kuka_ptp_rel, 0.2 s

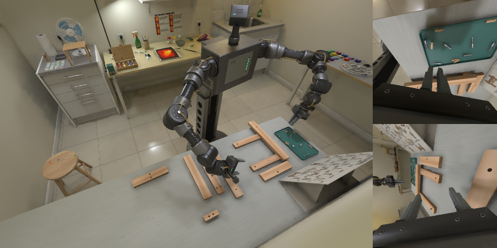R joints 80 59 -111 80 -23 44 -62, 558 -334 124, 14 81 -57, 24 -59 -77, 68. L joints 85 42 -101 100 -61 8 26, 508 220 110, -5 -34 -94, 86 -50 14, 11. Torso joints 782. Base. Camera 799 -828 975, -58 36 -73, 55 84 -2

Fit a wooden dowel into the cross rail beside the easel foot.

R: PTP_REL {A1 -0.02, A2 -0.05, A3 0.00, A4 -0.10, A5 0.01, A6 0.06, A7 0.00}
L: PTP_REL {A1 -2.85, A2 -1.15, A3 -1.03, A4 -7.70, A5 -0.35, A6 3.77, A7 -0.59}
